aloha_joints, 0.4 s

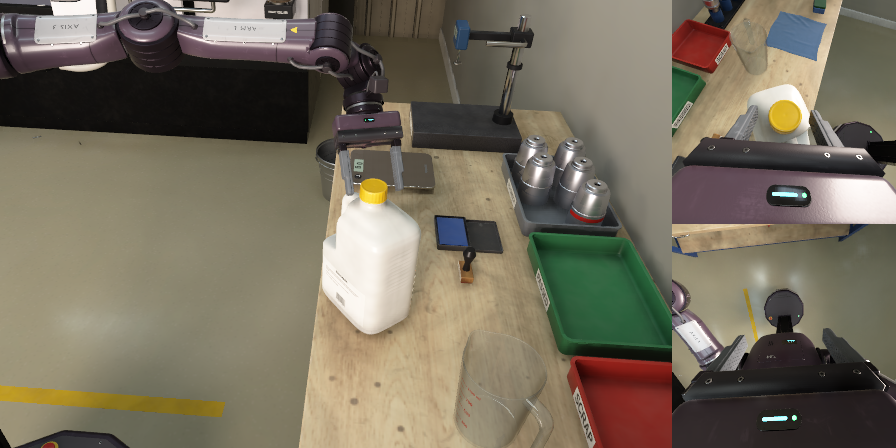R joints 169 17 -124 80 49 115 -78, 306 -24 661, 0 0 -100, 0 -100 0, 110. L joints 96 15 -123 17 -47 71 49, 741 199 271, 19 -68 -71, -97 -26 -1, 74. Torso joints 856. Camera 714 -591 795, -3 79 -61, 100 7 3
[1.675, 0.266, -2.146, 0.296, -0.816, 1.245, 0.852, 0.67, 2.945, 0.290, -2.156, 1.403, 0.851, 2.010, -1.361, 1.00, 0.856]

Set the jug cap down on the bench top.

[1.651, 0.246, -2.248, 0.253, -0.628, 1.356, 0.981, 0.32, 2.946, 0.289, -2.160, 1.406, 0.857, 2.007, -1.359, 1.00, 0.857]
